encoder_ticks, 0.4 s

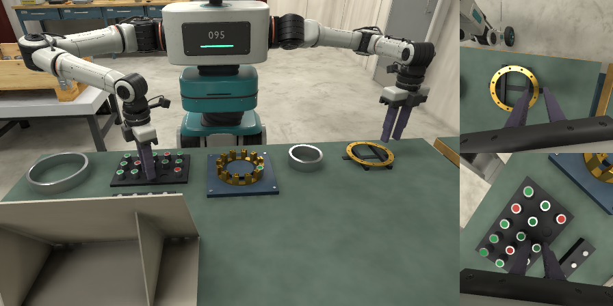R joints 92 53 -104 121 -96 79 -53, 378 -210 890, 0 0 -100, 85 53 0, 29. L joints 122 110 -116 110 82 -97 19, 277 546 928, 0 0 -100, -28 96 0, 34. Torso joints 382. Base. Camera 1078 24 1405, -84 1 -55, 2 100 -2
3092,2650,867,3429,957,2947,1446,29,3431,3302,726,3305,2978,944,2259,34,382,0,0,2048

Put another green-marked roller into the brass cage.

3092,2649,866,3429,957,2946,1446,0,3431,3301,726,3305,2978,944,2259,34,382,0,0,2048
